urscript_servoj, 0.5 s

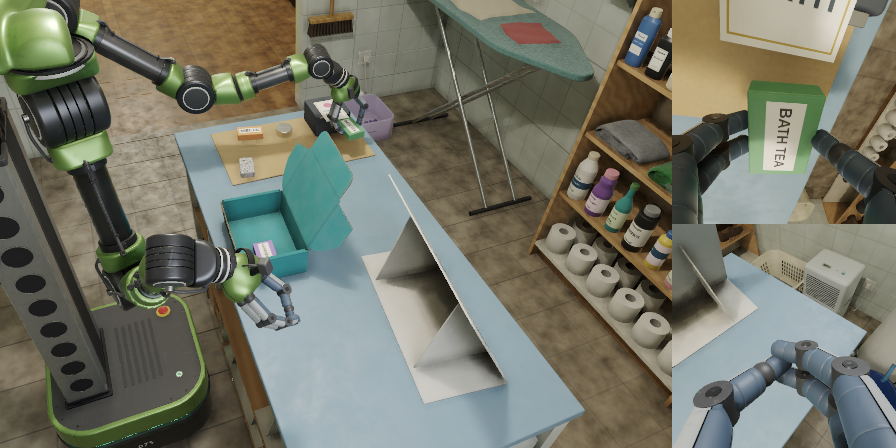R joints 73 11 133 61 -106 83, 356 -618 243, 54 -54 -65, -71 -71 0, 0, tips 0 -2 144, 12 -2 143, -12 -2 143. L joints -8 45 60 -4 -57 -162, 811 101 98, 14 -16 -98, 99 11 13, 48, tips 0 31 144, 12 -34 146, -12 -34 147. Torso joints 569. Base. Camera 162 -1158 1025, 32 65 -69, 92 -40 6
servoj([1.2684, 0.2004, 2.3250, 1.0668, -1.8475, 1.4473]) # right
rq_move(255) # right
set_thumb([0.000, -0.002, 0.144]) # right
set_index([0.012, -0.002, 0.143]) # right
set_middle([-0.012, -0.002, 0.143]) # right
servoj([-0.1432, 0.7876, 1.0546, -0.0635, -1.0010, -2.8245]) # left
rq_move(158) # left
set_thumb([0.000, 0.031, 0.144]) # left
set_index([0.012, -0.034, 0.146]) # left
set_middle([-0.012, -0.034, 0.147]) # left
set_torso([0.569])
set_base([0.000, 0.000, 0.0000])

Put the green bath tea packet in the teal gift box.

servoj([1.2685, 0.1995, 2.3242, 1.0684, -1.8450, 1.4464]) # right
set_thumb([0.000, 0.019, 0.130]) # right
set_index([0.012, -0.012, 0.137]) # right
set_middle([-0.012, -0.015, 0.136]) # right
servoj([-0.2046, 0.4299, 1.7832, -0.0680, -1.3804, -2.8321]) # left
rq_move(188) # left
set_thumb([0.000, 0.000, 0.133]) # left
set_index([0.012, -0.007, 0.139]) # left
set_middle([-0.012, -0.006, 0.139]) # left
set_base([0.000, 0.000, 0.0003])
